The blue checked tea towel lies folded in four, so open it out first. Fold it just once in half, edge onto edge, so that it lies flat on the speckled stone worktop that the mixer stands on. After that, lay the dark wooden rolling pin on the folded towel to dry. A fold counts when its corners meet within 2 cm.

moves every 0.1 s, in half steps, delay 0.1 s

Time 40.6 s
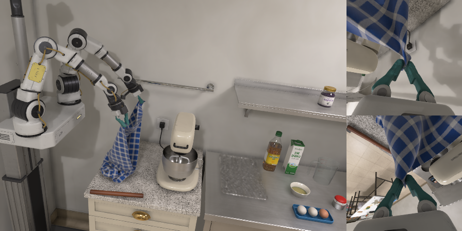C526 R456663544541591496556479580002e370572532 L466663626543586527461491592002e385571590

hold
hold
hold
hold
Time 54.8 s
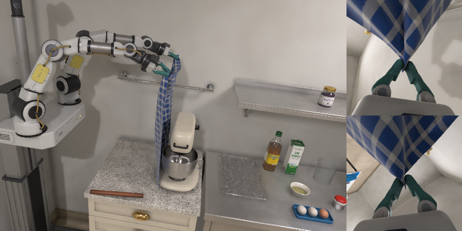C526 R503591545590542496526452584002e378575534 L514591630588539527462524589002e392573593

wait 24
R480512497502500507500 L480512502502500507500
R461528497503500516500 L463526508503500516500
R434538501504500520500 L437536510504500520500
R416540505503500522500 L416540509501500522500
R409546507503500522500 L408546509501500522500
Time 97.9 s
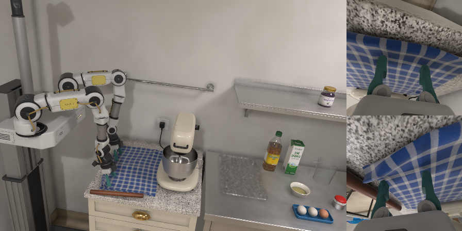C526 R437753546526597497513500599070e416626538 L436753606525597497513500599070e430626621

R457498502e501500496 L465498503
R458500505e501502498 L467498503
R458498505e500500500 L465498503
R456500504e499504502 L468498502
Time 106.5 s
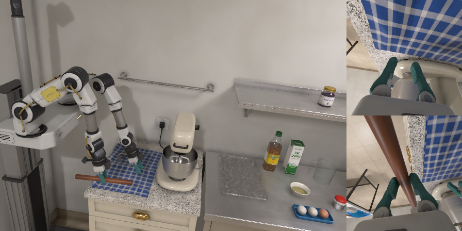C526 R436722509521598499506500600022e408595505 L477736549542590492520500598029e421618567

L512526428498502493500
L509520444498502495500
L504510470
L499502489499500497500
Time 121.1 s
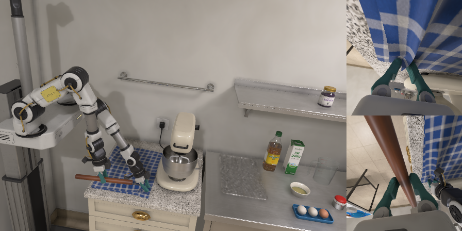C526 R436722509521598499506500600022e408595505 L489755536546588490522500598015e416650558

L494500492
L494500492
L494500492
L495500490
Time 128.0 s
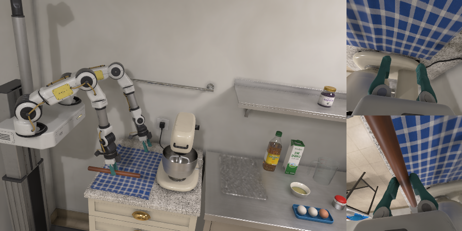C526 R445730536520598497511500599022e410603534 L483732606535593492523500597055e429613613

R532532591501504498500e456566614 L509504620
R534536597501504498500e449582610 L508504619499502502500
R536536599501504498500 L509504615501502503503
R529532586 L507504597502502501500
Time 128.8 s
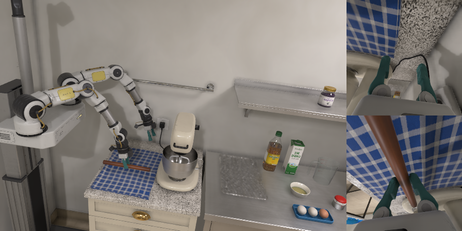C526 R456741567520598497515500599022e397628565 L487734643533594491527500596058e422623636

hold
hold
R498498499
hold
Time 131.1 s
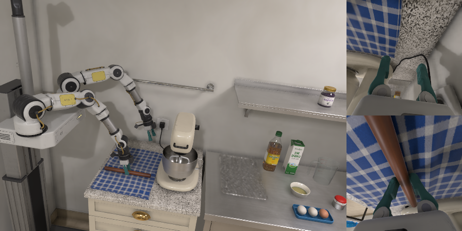C526 R457753568520598497515500599022e398640564 L487734642533594491527500596058e423623635

hold
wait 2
R498500499500500500510
hold
hold
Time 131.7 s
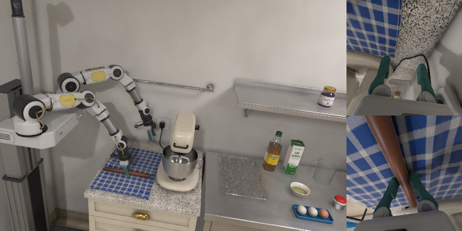C526 R457754568520598497515500599022e398641564 L487734642533594491527500596058e423623635

hold
hold
hold
R497496497500500500512
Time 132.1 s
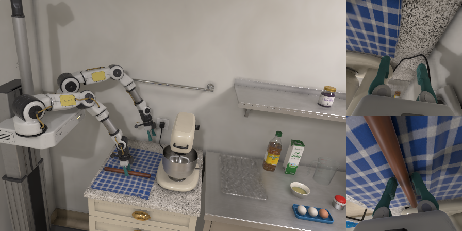C526 R457754568520598497515500599032e398641564 L487734642533594491527500596058e423623635

hold
hold
hold
hold
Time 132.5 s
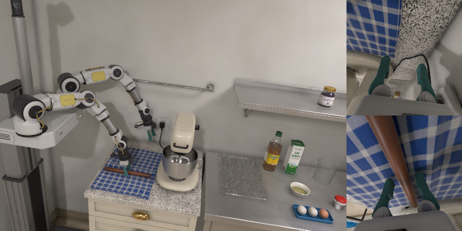C526 R457754568520598497515500599044e398641564 L487734642533594491527500596058e423623635

hold
R499486497 L493490495500500500503
R499462497 L483478494
R496428499502500501507 L469462491501498503506
R489402496501500504500 L452448486503494510500
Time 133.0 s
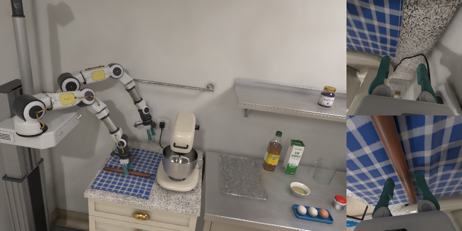C526 R457749568520598497515500599044e398638564 L485732642533594491526500596058e422621635

R480388491501500509516e479406505 L441440482503490516508
R466386482500498513500 L433436479504488520500
R452390475502498513508 L429438478505488523503
R438398470502498513500 L428440475505488523500
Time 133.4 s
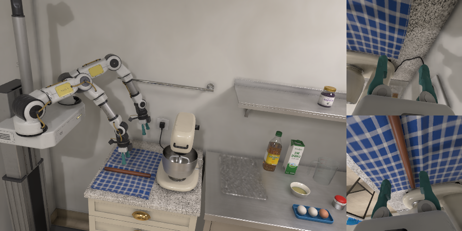C526 R453728566515599498514500599065e395620565 L474721639524597495520500598070e420606630

R437412468500500513505 L433448475504488520500
R442432472499500510500 L441458480503490516500
R458456479499500508500 L458472486502494511500
R478480490 L479486493
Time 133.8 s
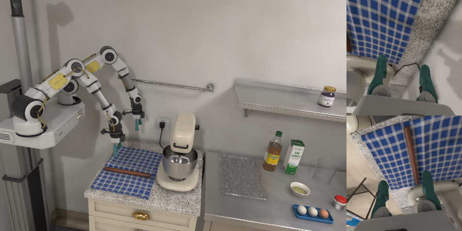C526 R442713561509600499514500599072e388601561 L462711635513599499513500599070e416594620

R493494495
L499498497499500502500
L499498497
hold
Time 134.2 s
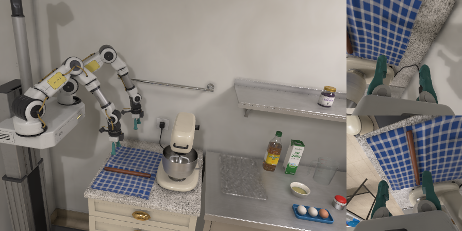C526 R441711560507600499514500599072e387599560 L461711634510599499513500599070e416593619

hold
hold
hold
hold
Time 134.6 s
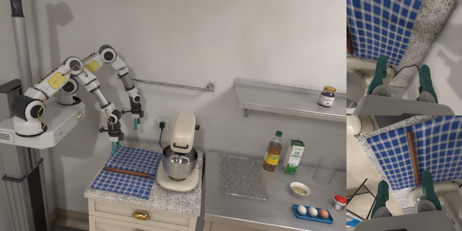C526 R440711560507600499514500599072e387599560 L461710634510599499513500599070e416593619

hold
hold
hold
hold
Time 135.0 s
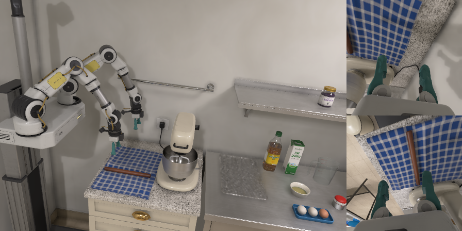C526 R441711560507600499514500599072e387599560 L461711634510599499513500599070e416593619

hold
hold
hold
hold
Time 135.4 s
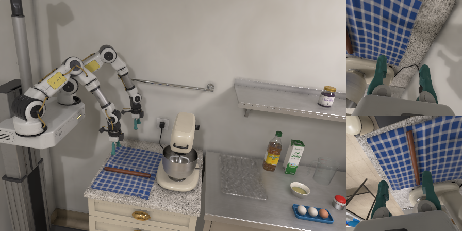C526 R441711560507600499514500599072e387599560 L461710634510599499513500599070e416593619

done
